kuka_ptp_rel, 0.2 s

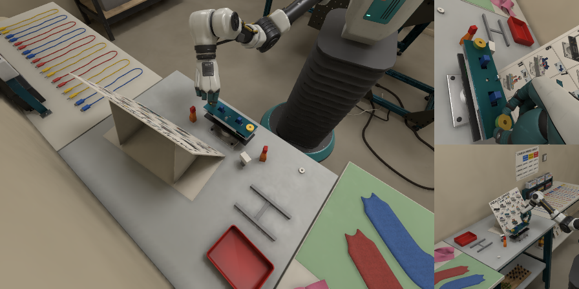R joints 57 32 73 48 -96 -34, 617 -414 114, -1 -1 -100, 85 53 -1, 10, tips 16 29 124, 16 64 125, 6 44 65, -10 41 57, -21 40 52. Torso joints 249. Base. Camera 1039 -203 630, -45 -20 -87, -44 90 2

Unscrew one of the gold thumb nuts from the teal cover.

PTP_REL {A1 3.04, A2 -0.48, A3 -4.95, A4 1.13, A5 -2.18, A6 -7.31}
GRIP(0.0)
SET_thumb({thumb_x 0.9, thumb_y -5.9, thumb_z 0.5})
SET_index({index_x -0.1, index_y 5.9, index_z 2.0})
SET_middle({middle_x 0.0, middle_y 0.0, middle_z 3.2})
SET_ring({ring_x 1.4, ring_y -1.3, ring_z 1.3})
SET_little({little_x -0.3, little_y 0.0, little_z 1.3})
